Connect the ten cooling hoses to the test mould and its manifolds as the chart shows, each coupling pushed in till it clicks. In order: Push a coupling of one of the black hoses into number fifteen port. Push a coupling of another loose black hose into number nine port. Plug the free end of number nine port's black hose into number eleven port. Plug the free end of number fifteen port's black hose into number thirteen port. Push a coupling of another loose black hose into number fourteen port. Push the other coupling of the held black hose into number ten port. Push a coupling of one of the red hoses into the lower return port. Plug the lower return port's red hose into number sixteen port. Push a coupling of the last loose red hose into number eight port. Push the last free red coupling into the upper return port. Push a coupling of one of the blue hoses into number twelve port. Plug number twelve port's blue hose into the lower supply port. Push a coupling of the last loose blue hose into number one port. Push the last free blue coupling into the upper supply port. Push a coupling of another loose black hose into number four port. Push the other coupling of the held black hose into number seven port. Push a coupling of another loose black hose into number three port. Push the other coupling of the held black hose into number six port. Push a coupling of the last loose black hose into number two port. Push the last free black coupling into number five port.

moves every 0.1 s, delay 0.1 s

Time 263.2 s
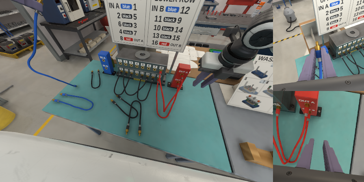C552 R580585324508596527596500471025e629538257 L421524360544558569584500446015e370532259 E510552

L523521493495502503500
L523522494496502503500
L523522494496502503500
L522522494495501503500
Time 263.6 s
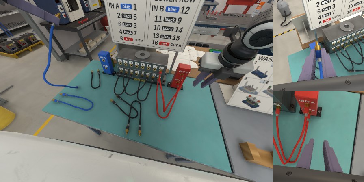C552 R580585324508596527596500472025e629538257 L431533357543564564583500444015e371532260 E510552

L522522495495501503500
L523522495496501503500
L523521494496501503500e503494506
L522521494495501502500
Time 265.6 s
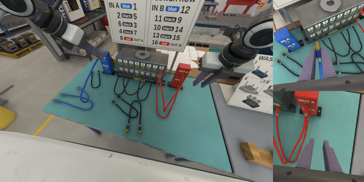C552 R580585324508596527596500471025e629538257 L465567351531583547583500444015e381523280 E510552

L520522498496497503500
L520523499496497502500
L521523499496497502500
L521523499496497502500
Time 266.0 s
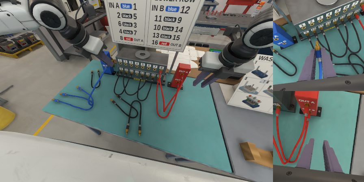C552 R580585324508596527596500471025e629538257 L474577350526587542586500449015e389521289 E510552

L521523499496497502500
L521522499496497502500e523496520
L520521500496497502500
L520522500496497502500
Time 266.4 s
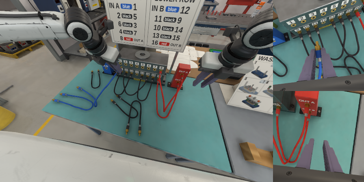C552 R580585324508596527596500472025e629538257 L483588350520590538588500453015e400520298 E510552

L519523501496497502500
L518523503496496502500
L517524504496495502500
L516524506497494501500
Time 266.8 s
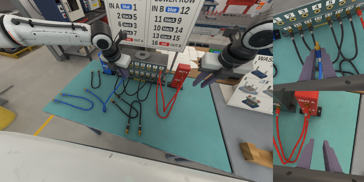C552 R580586324508596527596500471025e629538257 L491598351515593533591500458015e411523306 E510552

L515524508498493501500e525506512
L515523509498493501500
L514522510498493500500
L513521512498494500500
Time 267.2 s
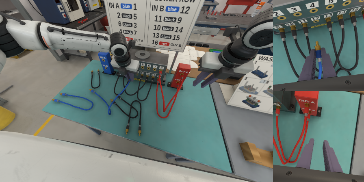C552 R580585324508596527596500471025e629538257 L498608355510595531595500468015e422526311 E510552

L510519516499497500500
L508516519500498500500
L507511520500499500500
L506507519
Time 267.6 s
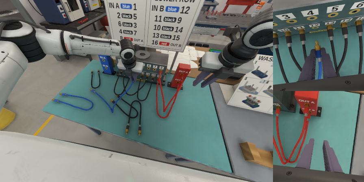C552 R580585324508596527596500471025e629538257 L502616363508595529596500472015e430532313 E510552

L504503514
L502502509
hold
L501500501
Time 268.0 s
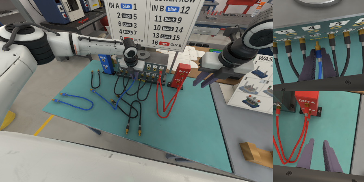C552 R580585324508596527596500472025e629538257 L503617367509595529596500472015e433533314 E510552

hold
hold
hold
L500500501
L500500503
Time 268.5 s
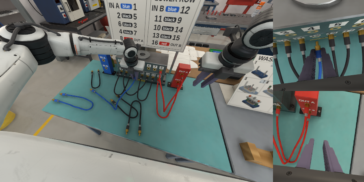C552 R580585324508596527596500472025e629538257 L503617367509595530596500472015e433533314 E510552

L501500504
L501500504
L501500504
L501500503
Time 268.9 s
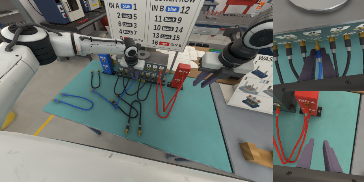C552 R580585324508596527596500471025e629538257 L503617369508595529596500472015e434534314 E510552

L501500502e502497500
L501500502
L501500502
L501500502
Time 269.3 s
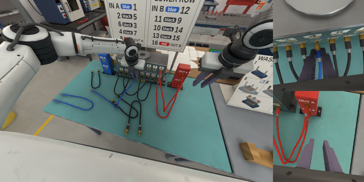C552 R580585324508596527596500472025e629538257 L504617370508595529596500472015e435534314 E510552

L501500502
L501500502
L501500503
L501500503
